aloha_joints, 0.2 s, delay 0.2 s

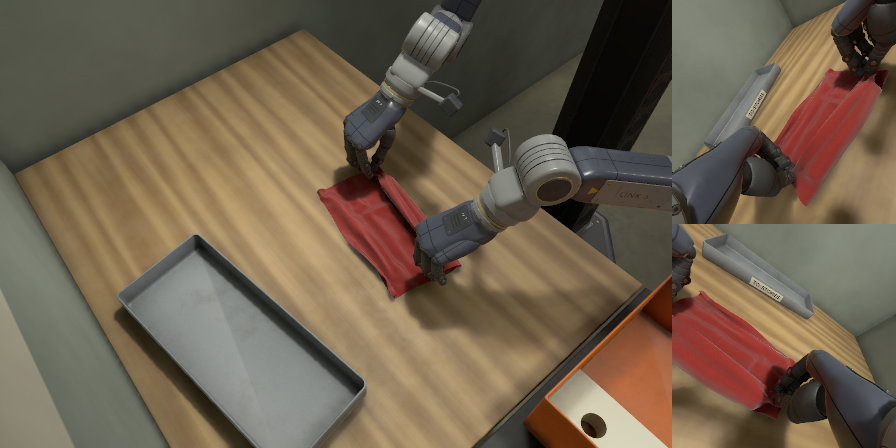R joints 9 28 -39 98 -5 -90 38, 521 -88 855, 0 0 -100, 99 -14 0, 0, tips 16 45 122, 23 56 127, 5 50 125, -13 47 122, -28 49 109. L joints 41 52 -71 87 46 -66 6, 564 127 855, 0 1 -100, -87 50 1, 0, tips 16 -40 125, 22 -52 126, 5 -50 126, -13 -47 122, -28 -48 110. Torso joints 554. Base. Camera 927 405 1574, -32 -49 -81, -80 60 -5
[0.707, 0.912, -1.247, 1.522, 0.807, -1.158, 0.104, 0.00, 0.016, -0.040, 0.125, 0.022, -0.052, 0.126, 0.005, -0.050, 0.126, -0.013, -0.047, 0.122, -0.028, -0.048, 0.110, 0.165, 0.487, -0.684, 1.711, -0.086, -1.574, 0.659, 0.00, 0.016, 0.045, 0.122, 0.023, 0.056, 0.127, 0.005, 0.050, 0.125, -0.013, 0.047, 0.122, -0.028, 0.049, 0.109, 0.554, 0.000, 0.000, 0.000]

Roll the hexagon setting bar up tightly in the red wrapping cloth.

[0.651, 0.941, -1.218, 1.437, 0.829, -1.132, 0.080, 0.00, 0.020, -0.076, 0.106, 0.019, -0.030, 0.116, 0.005, -0.040, 0.121, -0.013, -0.047, 0.122, -0.028, -0.048, 0.110, 0.158, 0.538, -0.661, 1.636, -0.057, -1.539, 0.648, 0.00, 0.020, 0.071, 0.108, 0.019, 0.033, 0.117, 0.004, 0.043, 0.121, -0.013, 0.047, 0.122, -0.028, 0.050, 0.109, 0.554, 0.000, 0.000, 0.000]
